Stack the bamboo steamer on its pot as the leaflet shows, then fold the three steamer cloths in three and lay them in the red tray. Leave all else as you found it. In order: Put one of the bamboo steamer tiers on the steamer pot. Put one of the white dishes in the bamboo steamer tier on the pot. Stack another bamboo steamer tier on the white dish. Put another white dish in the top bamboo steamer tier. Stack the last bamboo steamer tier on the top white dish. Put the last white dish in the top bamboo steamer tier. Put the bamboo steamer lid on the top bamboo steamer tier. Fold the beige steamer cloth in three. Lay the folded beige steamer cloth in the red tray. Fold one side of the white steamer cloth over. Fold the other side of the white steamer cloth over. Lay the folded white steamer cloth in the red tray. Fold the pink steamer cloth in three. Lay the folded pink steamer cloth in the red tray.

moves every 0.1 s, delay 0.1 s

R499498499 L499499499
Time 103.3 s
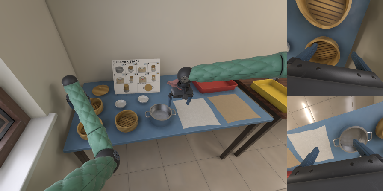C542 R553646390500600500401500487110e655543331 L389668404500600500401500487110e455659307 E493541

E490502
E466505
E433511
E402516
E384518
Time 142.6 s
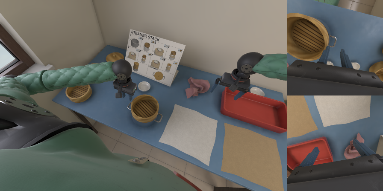C555 R602643350500600500409500542110e678538263 L471653352500600500410500543034e346606333 E525555

R460500515e481504539 L455502517
R460501515e479505539 L454502516500500500504
R461501515e478506538 L455501517
R459501515e475506540 L454499519
R459502513e474506539 L454500518500500500497
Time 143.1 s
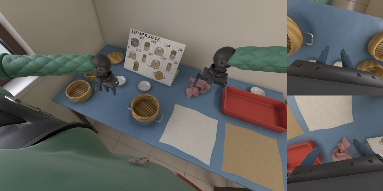C555 R582644358500600500409500542110e670538279 L449654361500600500410500543038e332578326 E525555

R459501513e472507538 L455501517
R460501513e472508536 L456500517
R461503513e472509534 L456499516
R459502515501501500500e469508535 L453498516
R458504515e465510536 L453500516
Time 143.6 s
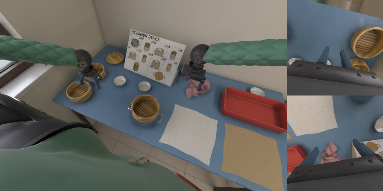C555 R557646367500600500410500543110e653542301 L421656372500600500410500543035e327534320 E525555

R461505516e467512532 L452501516
R464507516e468514529 L452503515501500500505
R467510515e467515528 L454504516
R468511513e468515525 L455503517e499494495
R468513513e468516524 L456502517500500501497e498498495
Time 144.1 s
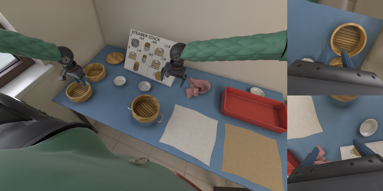C555 R539651375501600500410501543110e640547313 L398658380500600500410500543040e328519316 E525555

R468515514e467519523 L455502516e500499498
R468512516e466518522 L454501516
R467515514e463519522 L456504513
R469515516e465519519 L466506509
R470514518e462520519 L477508506
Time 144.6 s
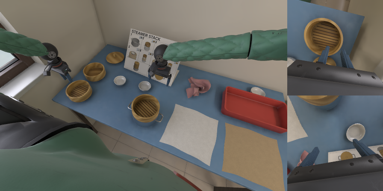C555 R521659384501600500410501543110e624553325 L374660389500600500410500543037e329513313 E525555

R470516516e461521518 L489516502
R468516515e461521516 L496520499
R467514515e461521514 L500513498
R469511514e461519513
R481506507
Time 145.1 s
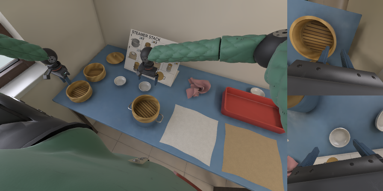C555 R504669393500600500410501543110e606562332 L369669390500600500410500543037e329519314 E525555

hold
hold
R502498499
hold
hold
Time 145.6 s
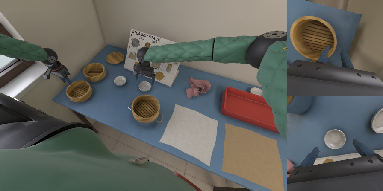C555 R501670395500600500410500543110e601564334 L370668390500600500410500543037e328518315 E525555

hold
R500497499
hold
R501498498
hold
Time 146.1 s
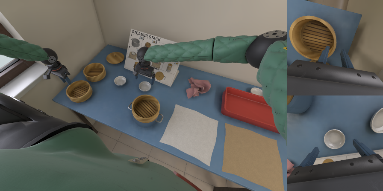C555 R501669395500600500410500543110e601564334 L370668390500600500410500543037e329518315 E525555

hold
R503507500
R505516500
R504520501
R502519501e488516502
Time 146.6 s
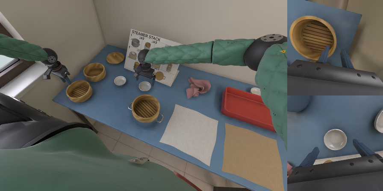C555 R502674396500600500410500543110e601567334 L370668390500600500410500543037e329519315 E525555

R502517500
R502515498
R502514498
R502515498
R502514499
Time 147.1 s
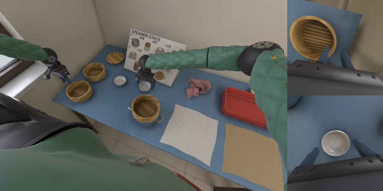C555 R503684396500600500410500543110e599573334 L370668390500600500410500543037e329518315 E525555

R501513499
R500508499
hold
hold
hold
hold
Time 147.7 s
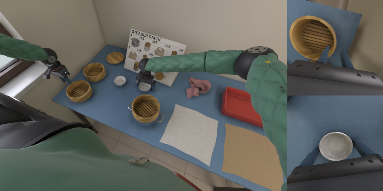C555 R503689396500600500410500543110e598577333 L370668390500600500410500543037e329518315 E525555

hold
R501498498
hold
hold
R501498499
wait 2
R500499499500500500497
Re491502502
R501498498500500500497
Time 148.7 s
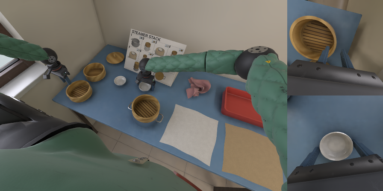C555 R503689396500600500410500543107e598577333 L370668390500600500410500543037e329518315 E525555

hold
R500499498500500500497
hold
R500498499500500500497
hold
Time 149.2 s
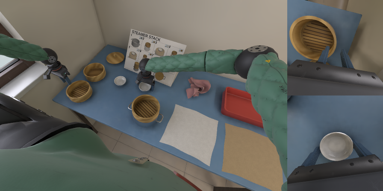C555 R503689396500600500410500543098e598576333 L370668390500600500410500543037e329519315 E525555

R500498499500500500497
hold
R501499499500500500497
hold
R501498498501500500497
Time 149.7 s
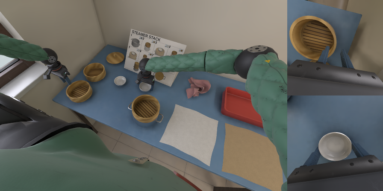C555 R503689396500600500410501543092e598576333 L370668390500600500410500543037e329519315 E525555

hold
R500498499500500500497
hold
R500498499500500500497
R501498498500500500497
R501498498500500500497
R500498499500500500497
